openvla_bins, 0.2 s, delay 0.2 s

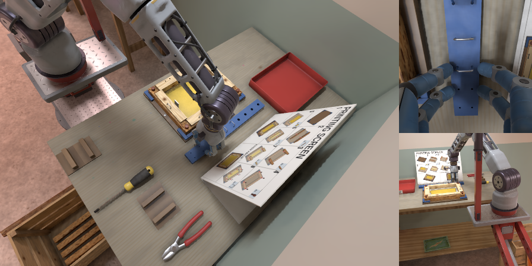R 26 38 710, -10 42 90, 65 71 -27, 33, tips 18 -24 146, 18 25 147, -18 24 147, -18 -24 147. Base. Camera 1505, 10 -43 -90

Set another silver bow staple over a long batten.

128 127 128 128 128 128 46 128 129 128 128 126 128 128 127 128 128 129 128 128 128 128
